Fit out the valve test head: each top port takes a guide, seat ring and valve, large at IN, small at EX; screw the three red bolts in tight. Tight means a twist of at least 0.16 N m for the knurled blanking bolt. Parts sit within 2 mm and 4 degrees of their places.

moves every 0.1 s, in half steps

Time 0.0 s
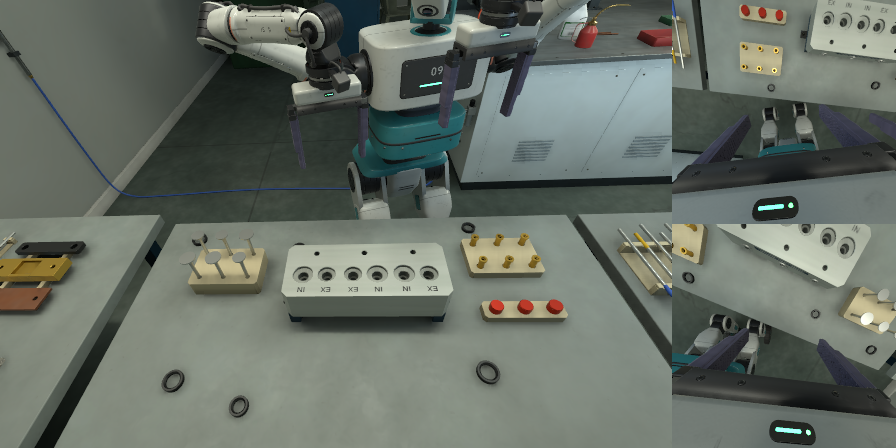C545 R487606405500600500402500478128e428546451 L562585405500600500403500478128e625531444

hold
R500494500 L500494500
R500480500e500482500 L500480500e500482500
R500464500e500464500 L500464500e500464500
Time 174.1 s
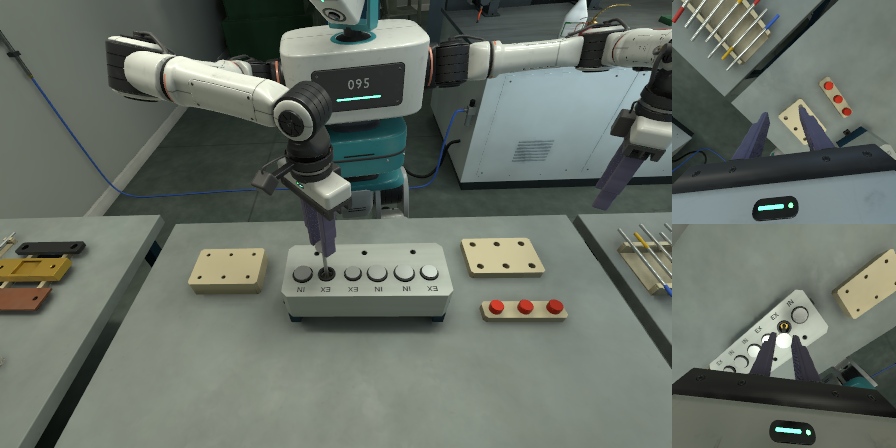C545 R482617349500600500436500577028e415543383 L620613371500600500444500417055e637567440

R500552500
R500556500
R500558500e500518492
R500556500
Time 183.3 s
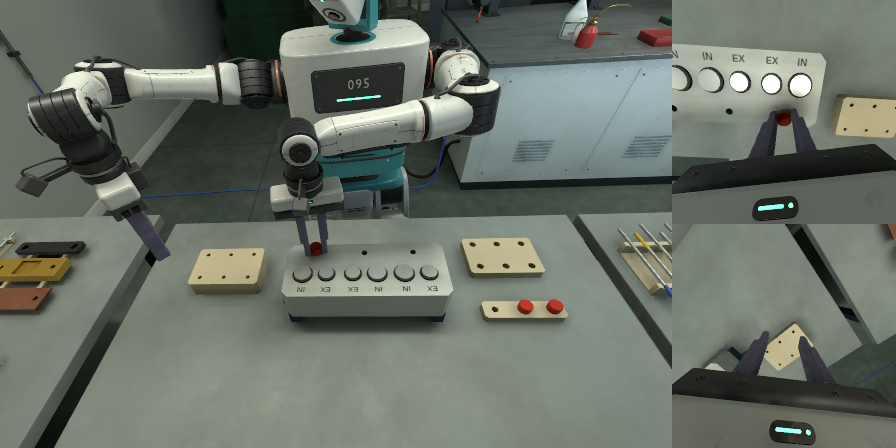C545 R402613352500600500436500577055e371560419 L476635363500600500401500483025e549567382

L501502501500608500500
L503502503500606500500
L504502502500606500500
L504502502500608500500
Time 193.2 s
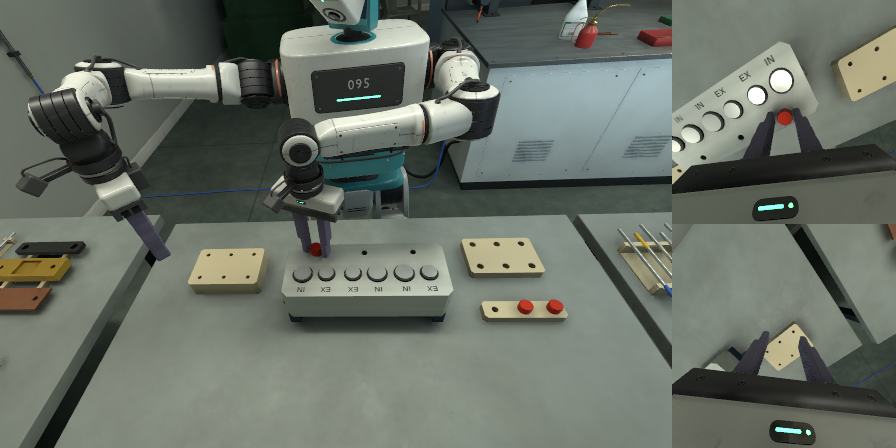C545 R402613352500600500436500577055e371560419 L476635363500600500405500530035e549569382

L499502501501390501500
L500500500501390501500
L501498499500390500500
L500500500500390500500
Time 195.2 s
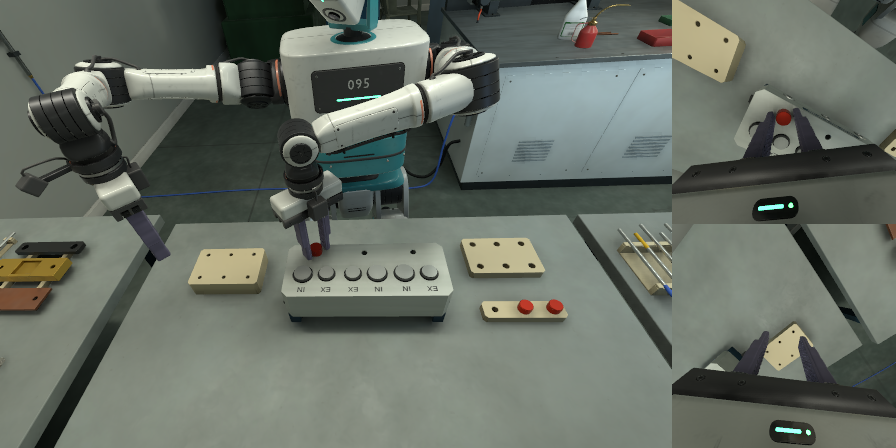C545 R402613352500600500436500577055e371560419 L476636363500600500575500566035e548558384

L500500500500390500500
L500498500500394500500
L501500501500428500500
L500500500500472500500
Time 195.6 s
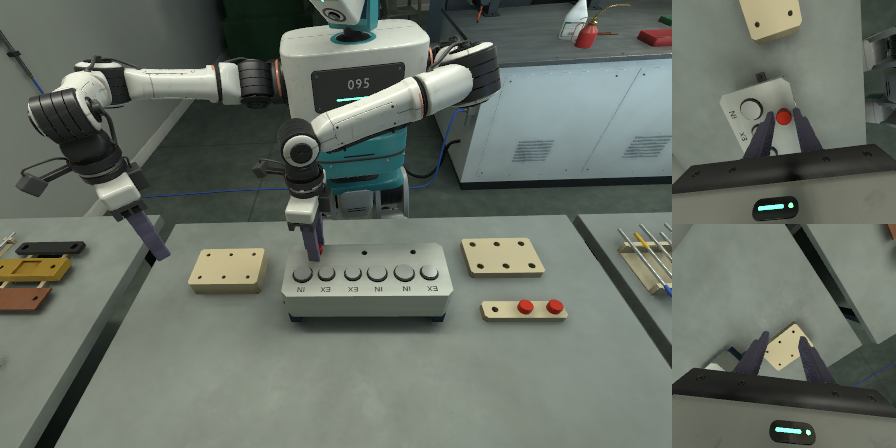C545 R402613352500600500436500577055e371560419 L476636363500600500513500599035e547555385

hold
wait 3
L500500500500500500465
hold
hold
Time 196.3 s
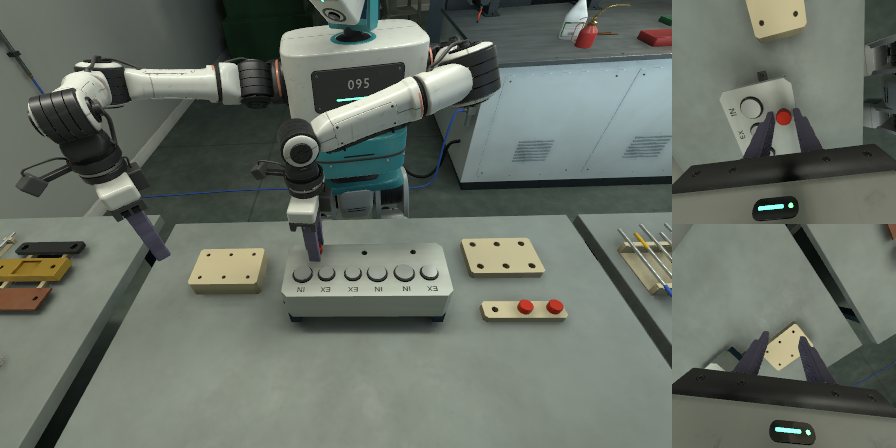C545 R402613352500600500436500577055e371560419 L476636363500600500511500599035e547555385

hold
hold
hold
L500500500500518500500
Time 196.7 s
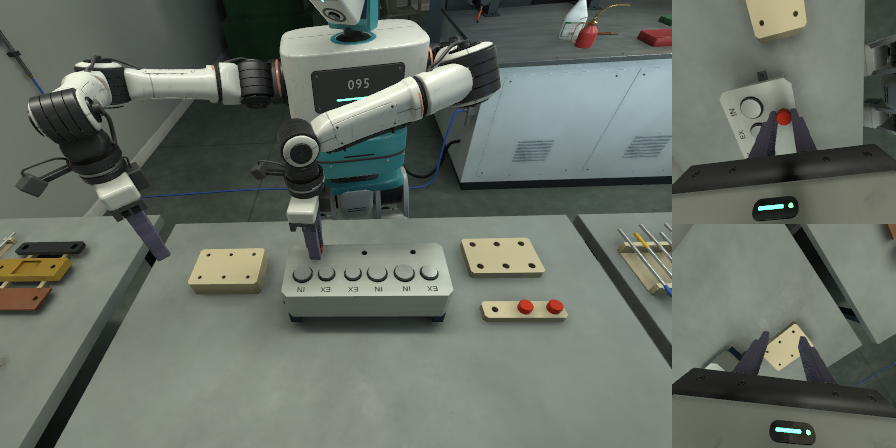C545 R402613352500600500436500577055e371560419 L476636363500600500511500599025e547555385

L500500500500560500500
L500500500500594500500
L500500500500608500500
L501500501500610500500
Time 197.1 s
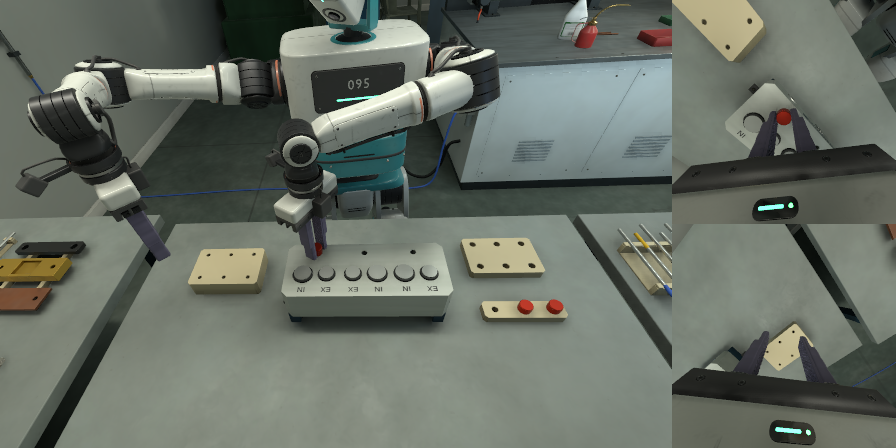C545 R402613352500600500436500577055e371560419 L476636363500600500566500575025e548557384

L501500501500610500500
L501500501500610500500
L501500501500610500500
L501500501500610500500
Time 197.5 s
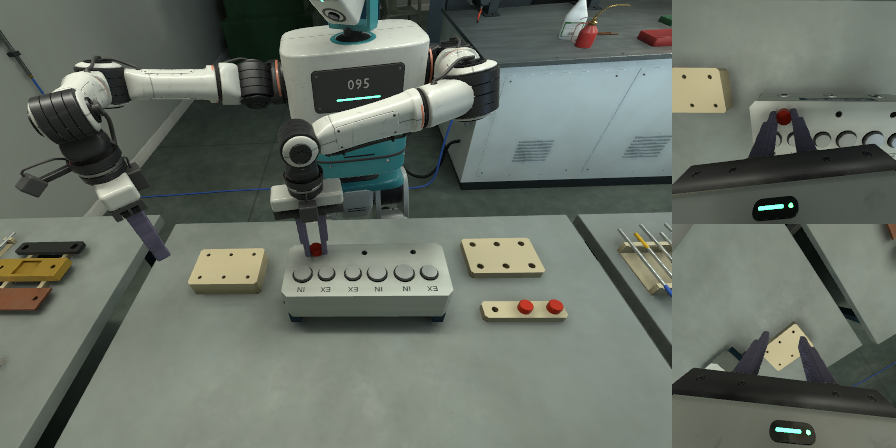C545 R402613352500600500436500577055e371560419 L476636363500600500600500501025e548561383

L501500501500610500500
L501500501500610500500
L504500502500610500500
L504500502500610500500
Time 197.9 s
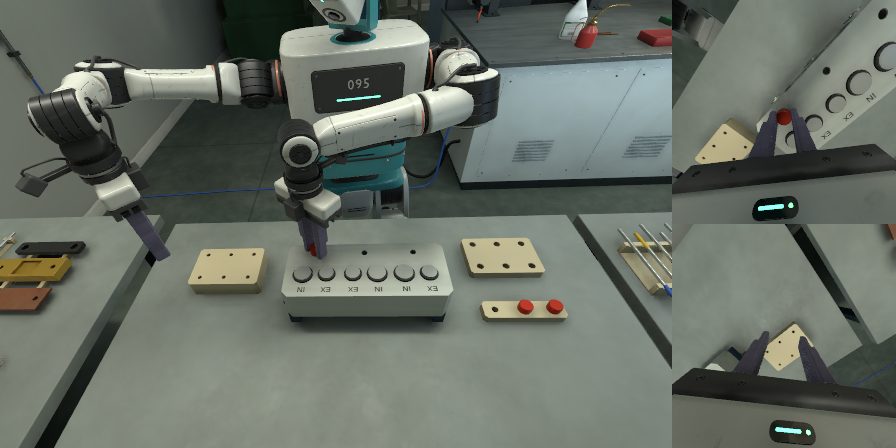C545 R402613352500600500436500577055e371560419 L476636363500600500568500427025e549563382

L504500502500610500500
L504500502500610500500
L503500500500610500500
L503500500500610500500
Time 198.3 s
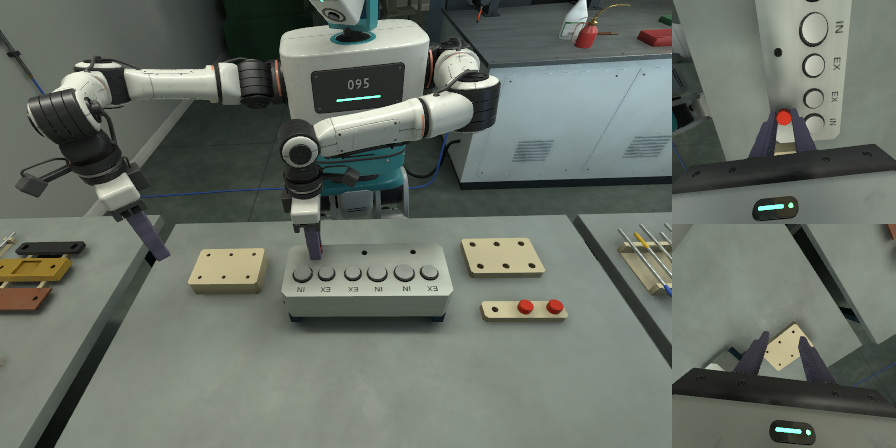C545 R402613352500600500436500577055e371560419 L476636363499600500492500400025e549566382

L504500499499608499500
L504500499499608499500
L504500499500610500500
L504500499500610500500
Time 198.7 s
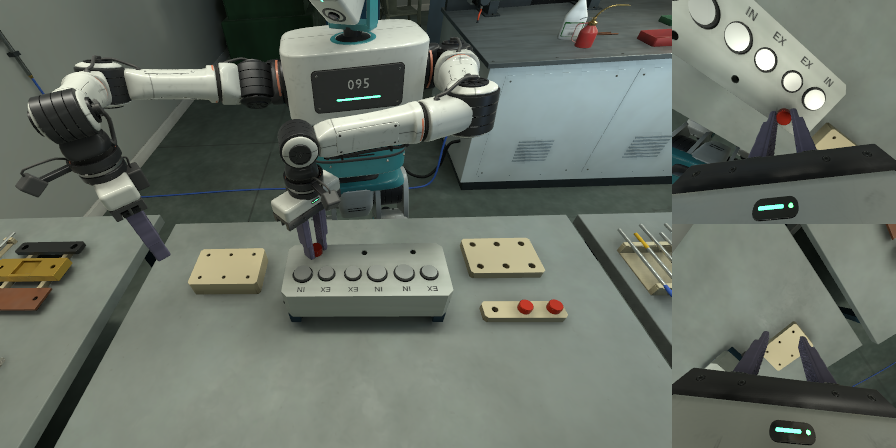C545 R402613352500600500436500577055e371560419 L476636363500600500421500439025e549568382

L504500499500610500500
L503500497500610500500
L503500497500610500500
L503500497500610500500
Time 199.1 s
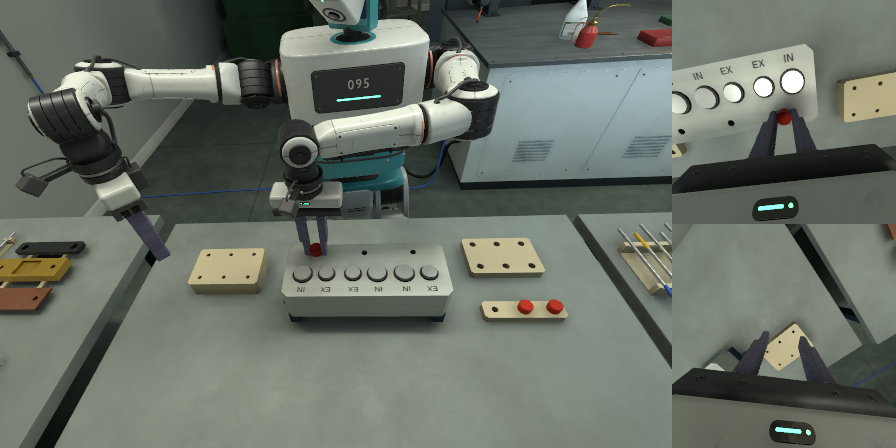C545 R402613352500600500436500577055e371560419 L476636363500600500402500518025e549569382

L501500499500610500500
L501500499500610500500
L501500499500610500500
L501500499500592500500
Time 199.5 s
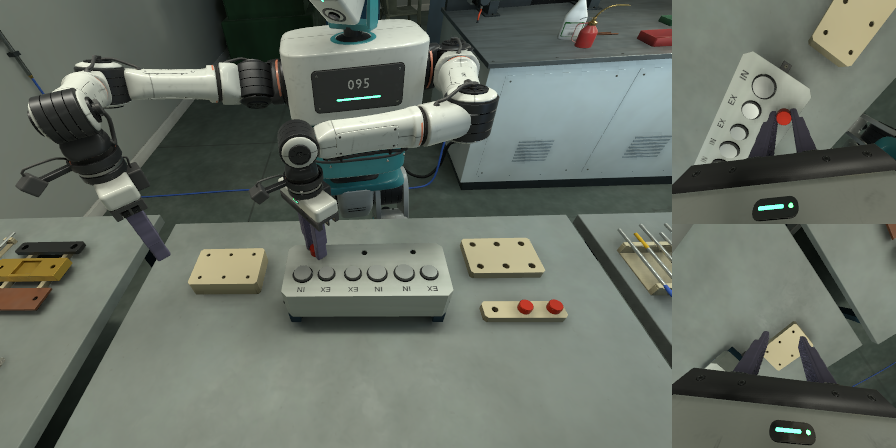C545 R402613352500600500436500577055e371560419 L476636363500600500447500585025e549570381

L501500499500550500500
hold
hold
L500500500500500500510
hold
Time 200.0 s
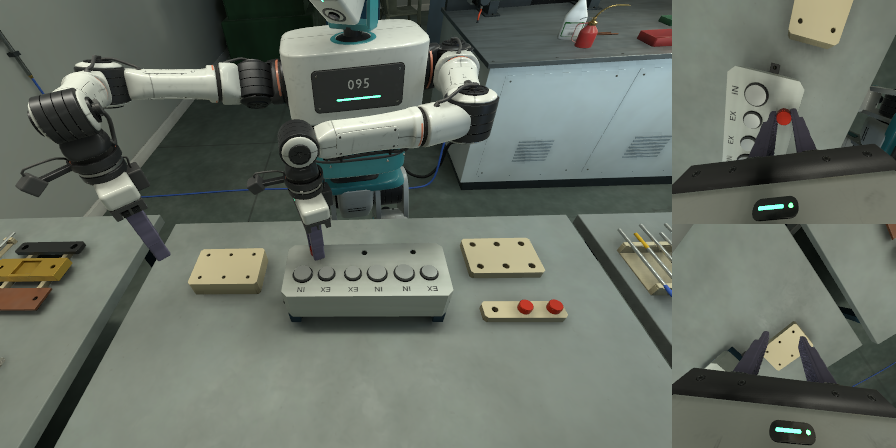C545 R402613352500600500436500577055e371560419 L476636363500600500467500594025e549570381

hold
hold
L500500500500496500500
L500500500500462500500
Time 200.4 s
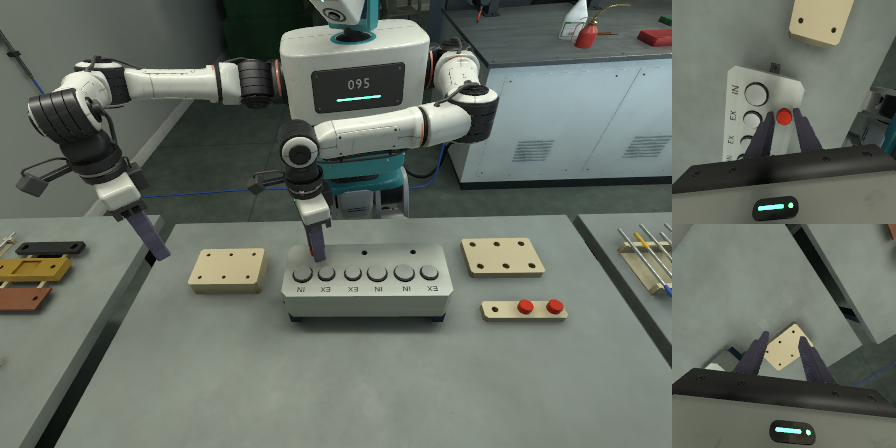C545 R402613352500600500436500577055e371560419 L476636363500600500466500594035e549570381

L500500500500418500500
L500500500500396500500
L500498500500392500500
L500498500499390501500
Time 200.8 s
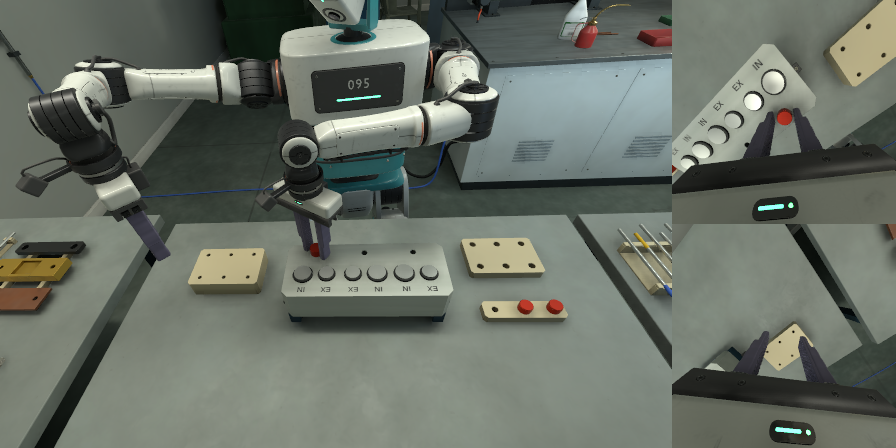C545 R402613352500600500436500577055e371560419 L476636363501600500413500550035e549569381

L500500500499390501500
L500502500500390500500
L500500500501390501500
L499500501501390501500
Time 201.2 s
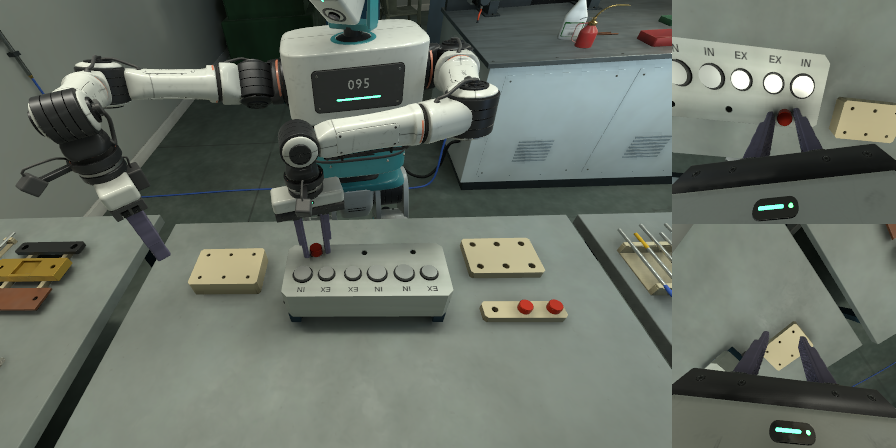C545 R402613352500600500436500577055e371560419 L476636363500600500402500479035e549568382

L500500500500390500500
L500500500500390500500
L500500500500390500500e499488501
L500500500500390500500
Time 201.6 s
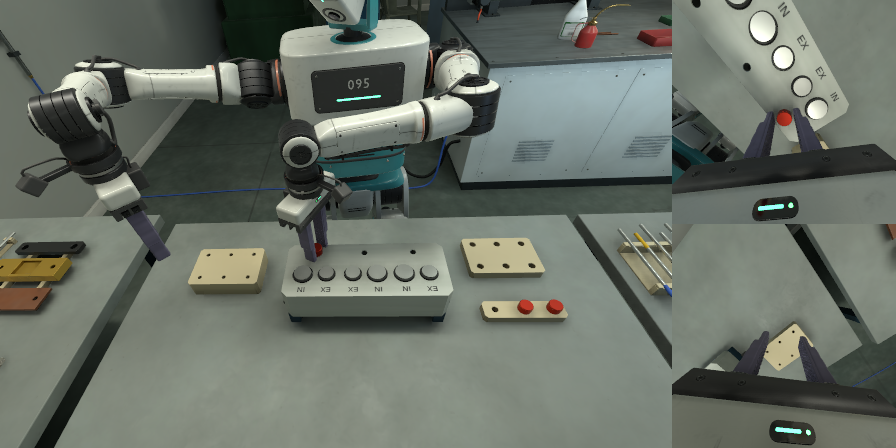C545 R402613352500600500436500577055e371560419 L476636363500600500459500409035e549567382

L500500500500392500500
L500500500500392500500
L500500500500390500500
L500500500500390500500
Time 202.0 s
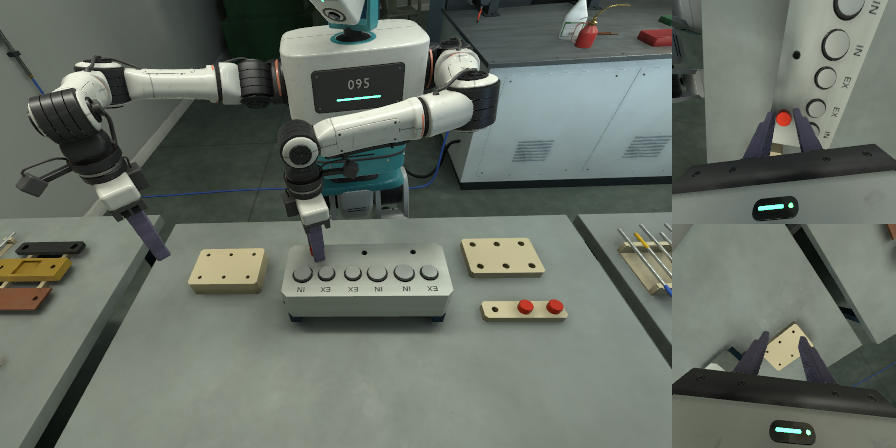C545 R402613352500600500436500577055e371560419 L476636363500600500540500408035e549565382

L500500500500390500500
L500500500500390500500
L500500500500390500500
L500498500500390500500
